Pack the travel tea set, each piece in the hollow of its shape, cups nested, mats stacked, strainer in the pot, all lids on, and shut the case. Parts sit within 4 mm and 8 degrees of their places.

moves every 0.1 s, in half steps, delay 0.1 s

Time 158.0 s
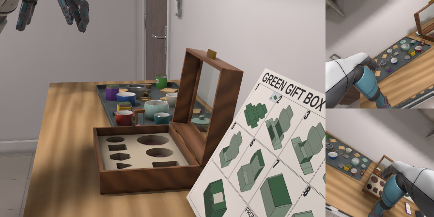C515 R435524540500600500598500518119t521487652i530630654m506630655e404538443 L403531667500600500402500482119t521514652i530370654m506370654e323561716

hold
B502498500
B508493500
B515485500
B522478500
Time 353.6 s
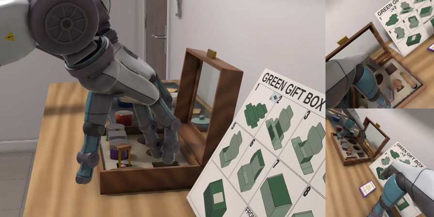C515 R489563416500600500574500567119t521486652i530630654m506630655e368535363 L485573511493600499400493496111t522506654i530376655m506373655e427506618

L495498597501512496500t500497500i500505500m500510500e458502593
L493502595500510497500t500497500m500505500
L496496595500510497500t500495500i500505500m500505501e450506590
L496494598500510497500t499497500i500508500m500505500
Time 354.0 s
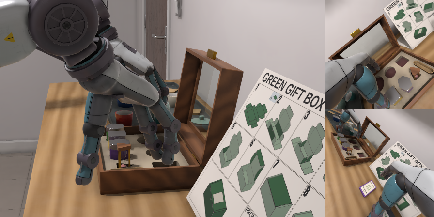C515 R489563416500600500574500567119t521486652i530630654m506630655e368535363 L484572532497600499400497505100t522502654i529381655m506382654e418507639

L494496598500510497500t499496500i500510500m500507500
L495498597501510496500t500494500i500503500e439512582
L498496597501510496500t500490500i500503500m500505500
L500498594500510497500i500503500m500505500e437516572
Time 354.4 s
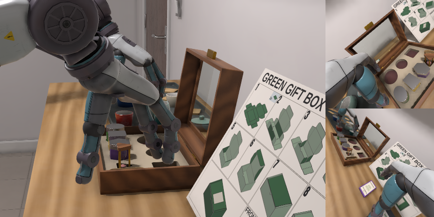C515 R489563417500600500574500567119t521486652i530630654m506630655e368535363 L484572553501600500401501513086t521495654i529390655m506389655e406509658

L505500595498510499500t500498500m500505500
L512504596500510500500t500498500i500503500m500504500e441518558
L517506595500510500500i500501500m500501500
L520504592500510500500t500502500i500499500e449516543
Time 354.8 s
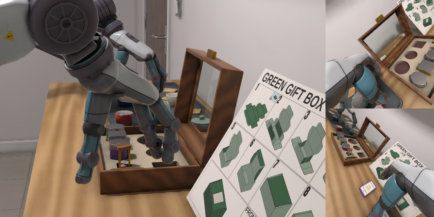C515 R489563417500600500574500567119t521486652i530630654m506630655e368535363 L486572574502600499402502521076t521490654i529393655m506394655e393513673

L522506594500510500500t500500499i500502500m500501500
L523506595500510500500t500494500i500504500m500503500
L522508596500510500500t500501500i500499500m499500500e458516530
L522506596500510500500t500501500i501500500m499500500
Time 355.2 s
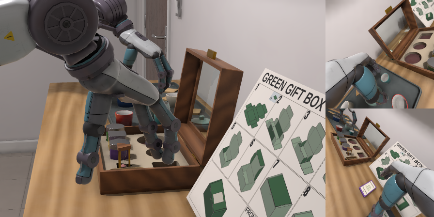C515 R489563416500600500574500567119t521486652i530630654m506630655e368535363 L490573594502600499404502529071t521487653i529396655m506396655e382517681

L520504595500510500500t500502500
L522504594500510500500e470514519
L522506594500510500500i500501500
L523504592500510500500
